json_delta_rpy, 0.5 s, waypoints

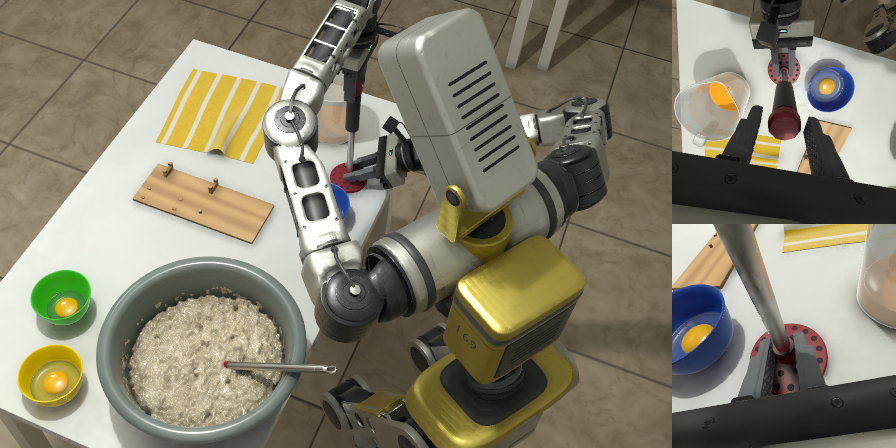R 482 -95 25, 55 67 -50, 77 -64 0, 21. L 485 -93 275, 0 0 -100, -57 82 0, 44. Base. Camera -449 614 1403, 48 -35 -80, -56 -83 3

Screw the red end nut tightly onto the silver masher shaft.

{"right": {"position": {"x": -0.1, "y": 0.1, "z": 0.1}, "grip": 0.00}, "left": {"position": {"x": -0.1, "y": -0.1, "z": 0.0}, "rotation": {"roll": 0.0, "pitch": 0.0, "yaw": 5.7}, "grip": 0.03}, "base": {"forward": -0.2, "left": -0.1, "turn_left": 0.0}}
